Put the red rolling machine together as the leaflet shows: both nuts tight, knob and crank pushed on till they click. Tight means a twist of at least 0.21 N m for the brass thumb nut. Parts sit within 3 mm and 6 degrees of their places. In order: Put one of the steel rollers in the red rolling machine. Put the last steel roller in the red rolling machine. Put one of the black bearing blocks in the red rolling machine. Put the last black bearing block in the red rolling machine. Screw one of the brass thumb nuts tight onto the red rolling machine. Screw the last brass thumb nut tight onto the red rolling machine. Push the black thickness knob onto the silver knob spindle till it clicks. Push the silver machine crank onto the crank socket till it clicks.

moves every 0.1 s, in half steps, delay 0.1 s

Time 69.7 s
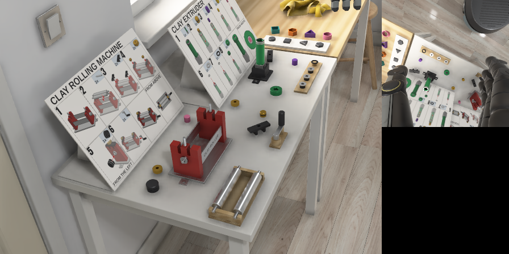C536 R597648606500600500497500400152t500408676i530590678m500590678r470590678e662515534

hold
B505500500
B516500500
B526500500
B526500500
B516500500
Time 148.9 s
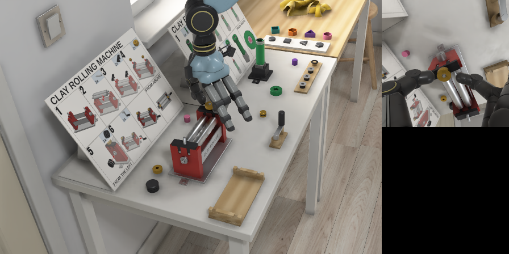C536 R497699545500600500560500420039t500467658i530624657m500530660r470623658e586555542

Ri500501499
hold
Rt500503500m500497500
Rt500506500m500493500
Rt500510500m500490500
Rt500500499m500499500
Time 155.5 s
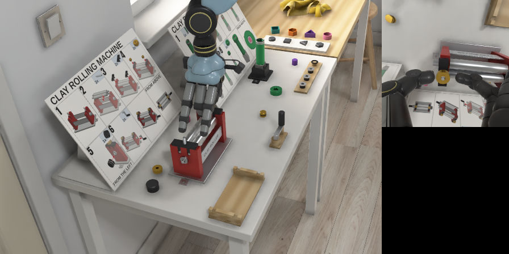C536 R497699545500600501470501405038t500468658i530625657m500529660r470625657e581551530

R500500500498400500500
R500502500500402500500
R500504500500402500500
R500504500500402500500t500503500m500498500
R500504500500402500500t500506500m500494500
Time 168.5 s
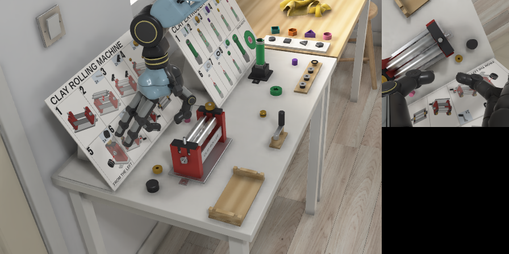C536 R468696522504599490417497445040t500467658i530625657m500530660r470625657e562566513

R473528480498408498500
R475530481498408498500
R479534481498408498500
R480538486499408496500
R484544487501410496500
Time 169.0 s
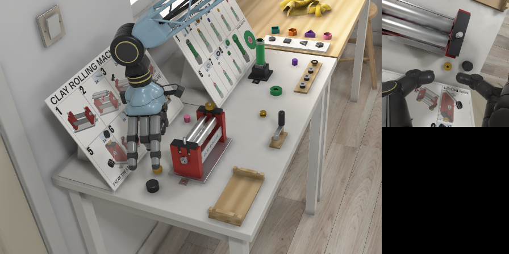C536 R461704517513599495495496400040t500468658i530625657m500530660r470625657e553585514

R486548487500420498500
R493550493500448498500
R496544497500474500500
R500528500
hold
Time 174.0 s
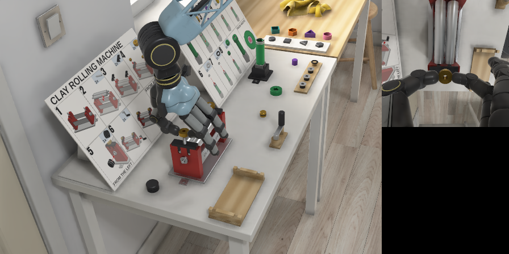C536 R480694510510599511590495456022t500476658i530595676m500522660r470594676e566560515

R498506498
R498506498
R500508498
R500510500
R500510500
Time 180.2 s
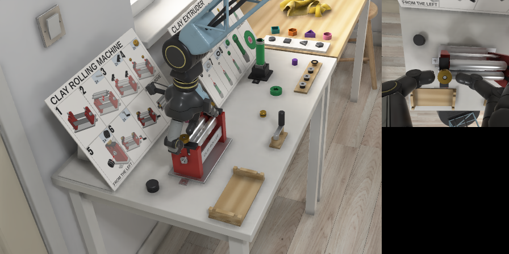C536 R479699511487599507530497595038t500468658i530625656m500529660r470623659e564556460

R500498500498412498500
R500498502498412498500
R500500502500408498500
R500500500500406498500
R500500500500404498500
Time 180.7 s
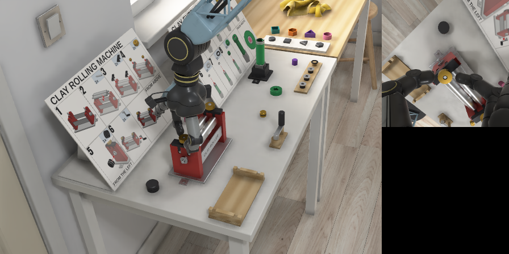C536 R479699510488599498457496590038t500468658i530625657m500529660r470623659e566552475

R500498502500402498500
R500498500500400498500
R500500500500398498500
R500502500502396498500
R500500500502396498500
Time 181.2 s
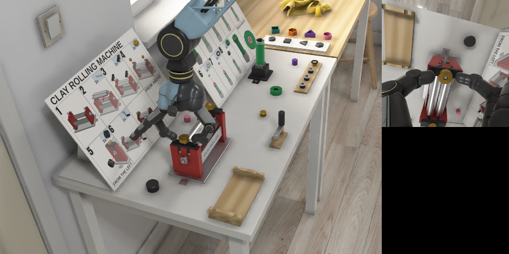C536 R479699510496599491401497510038t500468658i530625657m500529660r470622659e566553495

R500500498502394500500
R502500500504392501500
R500500500504390503500
R500500498504390503500
R500500500504394503500
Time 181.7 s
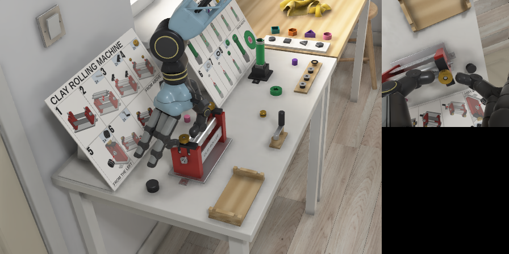C536 R479698509503600494438497421038t500468658i530625657m500529660r470622659e566556505

R500500500504396503500
R500500500504396503500
R502502498502396502500
R500500498502396502500
R500500500501398504500e508504530
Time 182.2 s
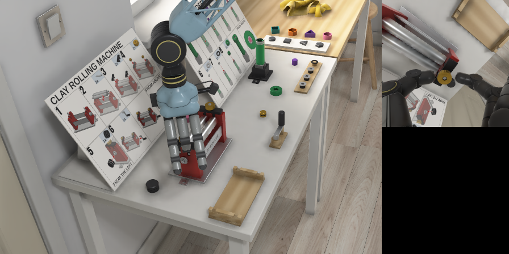C536 R480699509503600499530498405038t500468658i530625657m500529660r470622659e568558514

R500500500499400504500
R502502500499400504500
R502502502500400502500t500501500m500499500r500502498
R500502500498402502500t500505500m500496500
R500504498498404502500t500508500m500492500
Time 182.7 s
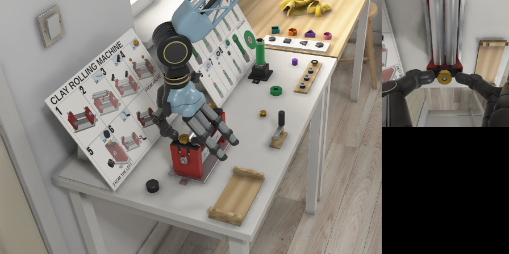C536 R480699509500600500591500459038t500468658i530625657m500529660r470622659e570559522

R500504500498420502500t500511500m500490500
R500502500500456502500t500501499i500499501m500497499
Rt500503497i500494505m500493496r500499500
Rt500508495i500493506m500486492r500496503
R502500500498500500500t500510495i500493506m500483491r500494505
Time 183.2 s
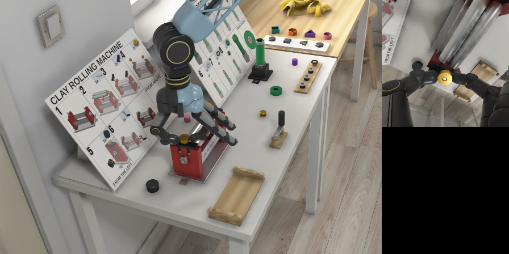C536 R479699509499600499600501504024t500474657i530622659m500521659r470619662e572563530

Rt500510496i500492506m500486494r500494504
R500498500500500500500t500507498i500492506m500492497r500495504
Rt500505498i500492506m500494498r500495503
R500500500500504500500i500492505r500494504
R500500498500532500500i500492505m500492497
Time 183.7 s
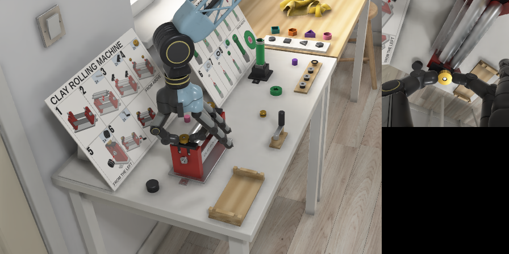C536 R479699509499600499600501504022t500475657i530610668m500521659r470609670e572563530

R501500496500570500500t500505498i500493504r500495503
R501500496500592500500t500506498i500493504r500498501
R501500496498596500500t500507497m500489495r500498501
R500500498498598500500t500509496i500496502m500487494r500498501
R500500498500600500500t500510496m500486493
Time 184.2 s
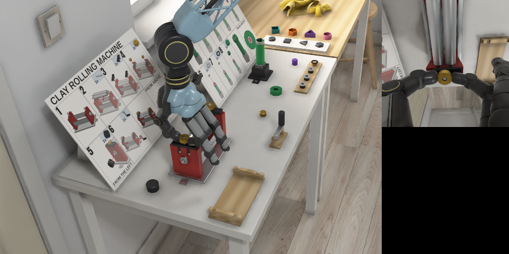C536 R479699509499600498580500440022t500475657i530600674m500520659r470603673e570559523

R502498498500600498500t500511495i500498501m500484492r500498501
R502498498500600498500t500512494i500498501m500482491r500498501
R502500498500600500500r500498501
R502500498500600500500t500514494m500481491r500498501
R502498498498600500500i500499500
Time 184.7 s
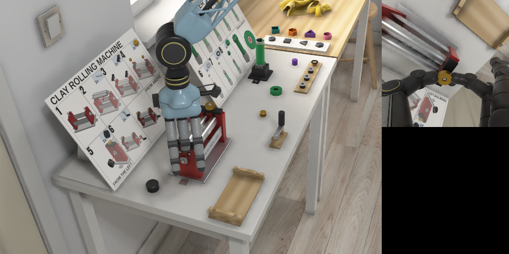C536 R479700509499600499500499400021t500475657i530597676m500519659r470601674e568556511

R502498498498600500500
R502500498500602498500
R502500498500604498500i500498501m500480489r500498500
R502500498500604498500
R502500498500604500500r500498501
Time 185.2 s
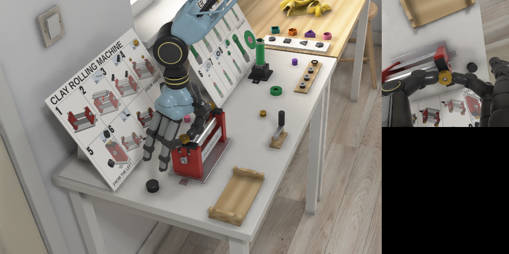C536 R479699510499600499414499449021t500476657i530595676m500520660r470598675e566554496

R502500498500606500500i500499500r500497501e491500443
R502500498500604500500
R502500498498602498500
R502500498498600498500
R502500498500600500500
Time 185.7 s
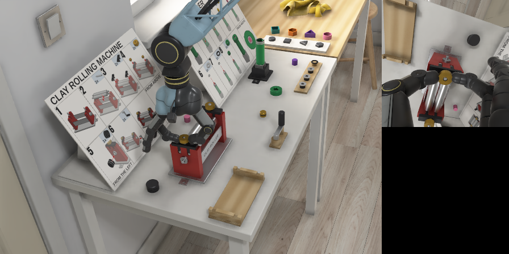C536 R479700510499600498405500532021t500477657i530594676m500520660r470595676e564555486

R502500498500600500500
R502500498500600498500
R502500498498600498500
R502500498500600498500
R502500498500598500500
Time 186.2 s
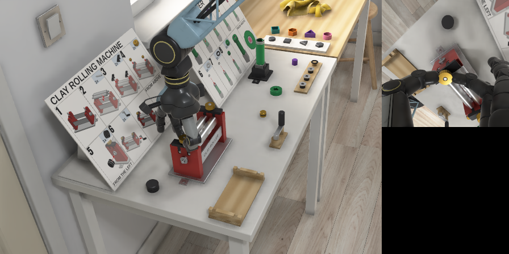C536 R479700510499600499477501597021t500477658i530594676m500520660r470595676e561558472

R502500498500596500500e494518450
R502500498498596500500
R502500498498596498500t500511495m500482491
R502500498498596498500t500504498m500492497
R502500498500594500500t500500499m500499500
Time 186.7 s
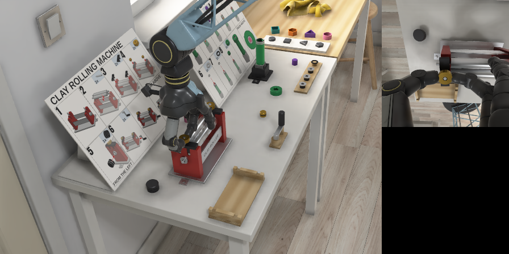C536 R479700510499600499554501584021t500476658i530594676m500520660r470595676e560562462

R502500498500582500500t500499500m500501500
R502498498500548500500
R500496500500506500500t500500499
R500494502500456500500t500498499m500501499
R500494502500422500500t500494499i500507497m500506499r500507497e505482526
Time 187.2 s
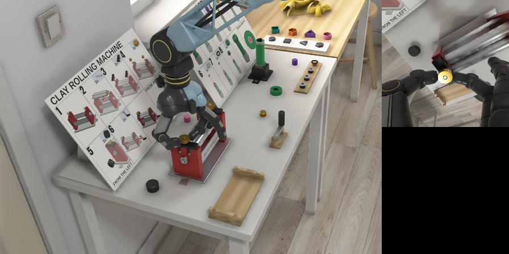C536 R480699510499600499579502561026t500474658i530594676m500523660r470595676e559564457

R500496500502406500500t500492500i500518490m500508500r500516492
R500498500502404500500t500495500i500520489r500517491
R500500500500404500500i500518488m500502500r500516489
R502500502500404502500i500513490r500514490
R500498500500404502500t500500501i500509493r500511491
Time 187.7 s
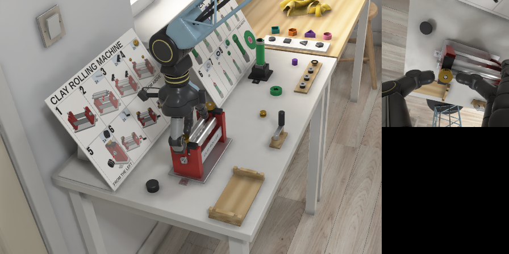C536 R479699510500600499513501599039t500468657i530616664m500530660r470614665e561560465

R500498498500402500500i500506495r500507494
R498500500500400500500
R500500500500400502500t500501500r500503497
R502498500500400502500i500501499r500503497
R500500500502400500500
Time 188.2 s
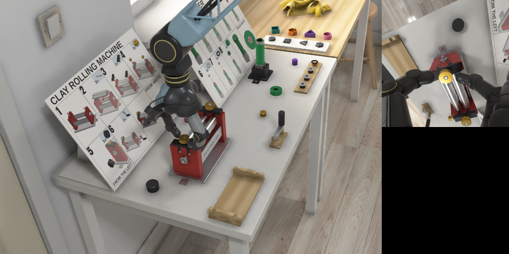C536 R479698510499600499429500571039t500468658i530624657m500530660r470620661e563556477

R500500500502400500500r500503497
R500500498500400500500r500503497
R502498500500400500500r500506494
R500500500500400500500r500507494
R500500500500400500500
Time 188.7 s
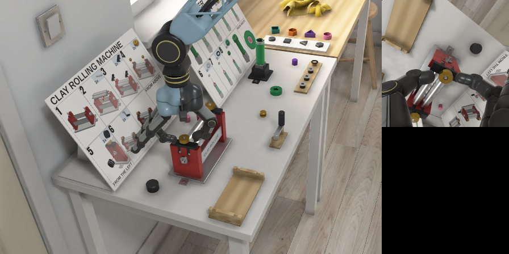C536 R479698509499600499401499485038t500468658i530625657m500530660r470618663e565553489

R500500500500400502500r500504497e506500540
R500500500500400502500r500503497
R500500498500400500500
R502500500502400500500
R500500500500402500500
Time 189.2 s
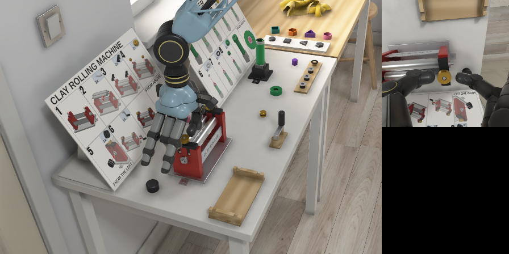C536 R479698509499600499453499412038t500468658i530625657m500530660r470624657e567553501

R500500500500402500500
R500500502500400500500
R502500500500400502500
R500500498500400502500
R500500498500400500500
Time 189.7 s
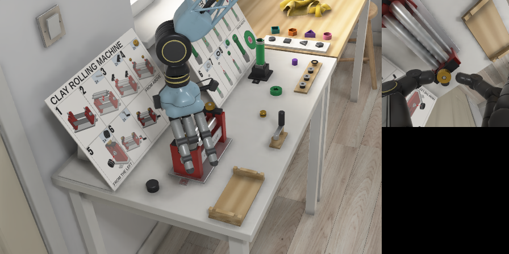C536 R480698509499600499542499409038t500468658i530625657m500530660r470625656e569556513

R500502500502400500500
R502502500502400500500t500502500m500499500
R500502500500402502500t500505500m500495500
R498504500500404500500t500509500m500492500
R500502500500426500500t500510500m500489500
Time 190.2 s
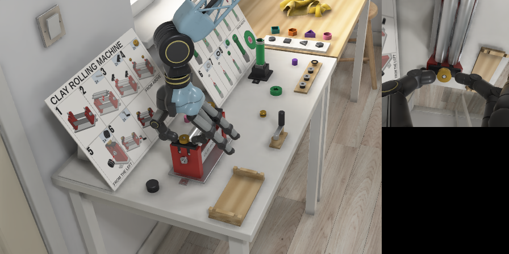C536 R479699509499600499599501487030t500472658i530625657m500526660r470625656e571561527

R500500498500462500500t500501499i500498501m500496499r500498502
Rt500503497i500493506m500492495r500493506
Rt500508494i500493506m500485491r500493506
Rt500510494i500492506m500484491r500492506
Rt500513494i500492506m500482491r500492506
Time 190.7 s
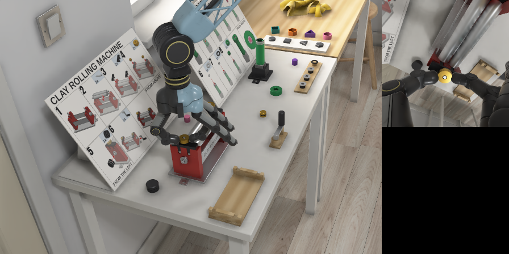C536 R479699509499600499600501504022t500476657i530617663m500520658r470618663e571562529

Ri500492506r500492506
R500496498i500492505r500492505
Ri500492505r500492505
R500496498i500492505r500492505
Ri500492505m500482491r500492505
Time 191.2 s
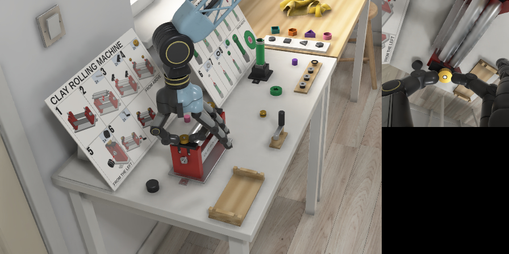C536 R479699509500600499600501504021t500476657i530606670m500520659r470607670e571562529

Ri500492504r500492504
R500496498500506500500
R500498498500540500500i500496502r500496502
R502500500500576500500i500497501r500496502
R502500500500594500500
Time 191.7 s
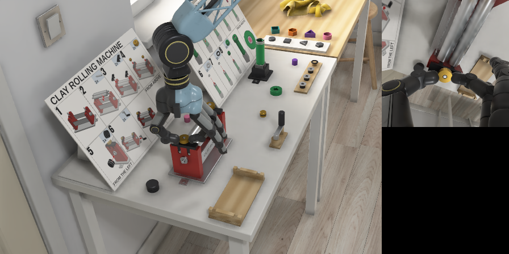C536 R479699509499600499597500476021t500476657i530596676m500520659r470597676e571561526

R502500500500596500500
R504500501500598500500
R504500501500600500500
R504500501498600500500
R504500499498600500500
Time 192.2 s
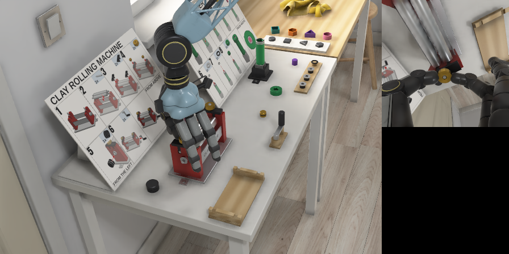C536 R479699509499600499550499413021t500476657i530595676m500520659r470595677e569557517

R506500499500602498500
R506500499500602498500
R505500497500602500500
R507500497500602500500
R505500497500602498500
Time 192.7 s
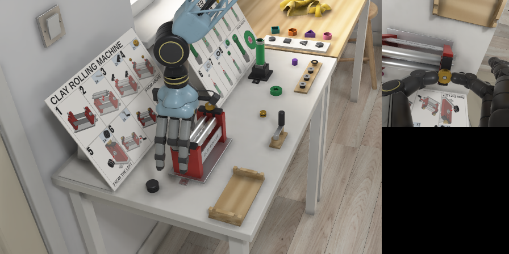C536 R479699510499600499460498408021t500476657i530595676m500520659r470595677e567555505

R505500497500604498500
R505500497500604500500
R505498495500606500500
R505500495500606500500e492500441
R503500495500604500500
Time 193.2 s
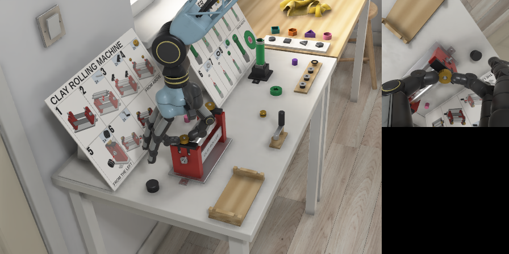C536 R479699510499600499402499480021t500476657i530595676m500520659r470595677e565554493

R503500495500600500500
R503500495498600498500
R503500495498600498500
R501500494500602498500
R501498496500602498500
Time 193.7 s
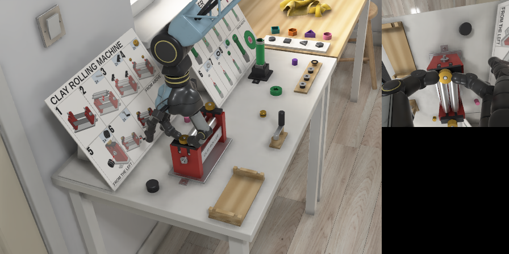C536 R479699510499600498425501567021t500477657i530595676m500521659r470595677e563555481

R501500496500600500500
R501500496500598500500
R501500496500598498500e493518445
R499500496500598498500
R499500496500596498500
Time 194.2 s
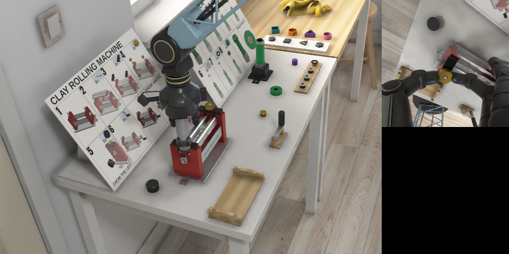C536 R480699510499600499516501599021t500477657i530595676m500521659r470595677e561560466

R500500498498596500500t500509496m500485493
R500500498498596500500t500503499m500494498
R500500498500594498500t500499500m500499500
R500500500500576498500m500501500
R500496500500542500500t500499499
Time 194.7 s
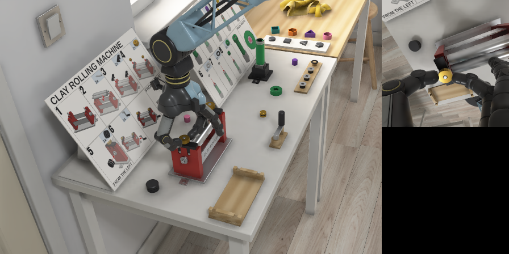C536 R479699510499600499584501554024t500475658i530595676m500523660r470595677e559565456

R502496500500496500500
R500496502502448500500t500497499m500502499e503490513
R500496502502416500500t500493501i500510495m500506500r500510495
R500496500500404500500t500493500i500517491m500508500r500517491
R500496500500404502500t500496501i500517490m500505501r500519489
